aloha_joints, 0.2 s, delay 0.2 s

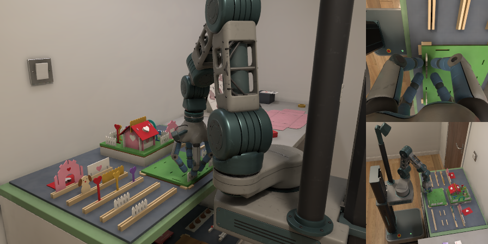R joints -73 110 3 137 -1 38 9, 329 0 65, 4 -1 -100, 71 -71 3, 29, tips 0 -24 158, 24 0 157, 0 24 157, -24 0 157. Torso joints 592. Base. Camera -152 761 470, 54 -80 -27, -83 -56 0
[-1.280, 1.922, 0.061, 2.387, -0.020, 0.657, 0.157, 0.18, 0.000, -0.024, 0.158, 0.024, 0.000, 0.157, 0.000, 0.024, 0.157, -0.024, 0.000, 0.157, 0.592, 0.000, 0.000, 0.000]

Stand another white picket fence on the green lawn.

[-1.398, 1.708, -0.074, 2.372, 0.000, 0.833, 0.474, 0.18, 0.000, -0.024, 0.158, 0.024, 0.000, 0.157, 0.000, 0.024, 0.157, -0.024, 0.000, 0.157, 0.592, 0.000, 0.000, 0.000]
